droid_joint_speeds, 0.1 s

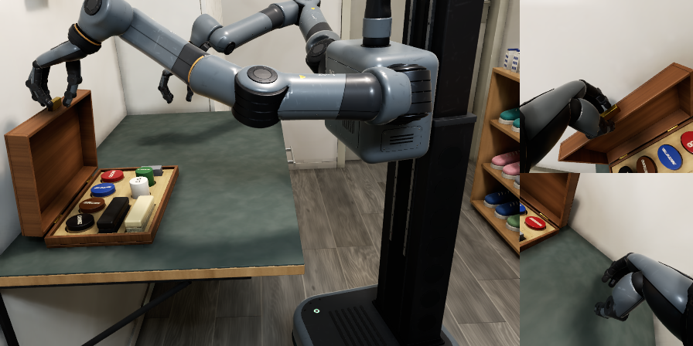R joints 52 119 -49 133 81 -54 57, 509 -375 953, 0 0 -100, 98 -20 0, 41, tips 16 18 123, 26 75 124, 6 75 125, -15 76 121. L joints 90 25 -51 61 52 -74 40, 764 -12 1065, 17 -4 -99, -96 20 -17, 26, tips 17 -35 124, 26 -77 125, 6 -78 125, -14 -58 121. Torso joints 505. Base. Camera 535 991 1296, -18 -89 -41, -98 21 -4

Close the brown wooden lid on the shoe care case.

[0.00, 0.00, 0.00, 0.00, 0.00, 0.00, 0.00, 0.57, 0.000, 0.000, 0.000, 0.000, 0.000, 0.000, 0.000, 0.000, 0.000, 0.000, 0.000, 0.000, 0.00, 0.00, 0.00, 0.01, 0.00, 0.00, 0.00, 0.78, 0.000, 0.028, 0.020, 0.000, -0.030, 0.010, 0.000, 0.000, 0.010, 0.010, 0.110, 0.000, 0.000, 0.000, 0.000, 0.00]
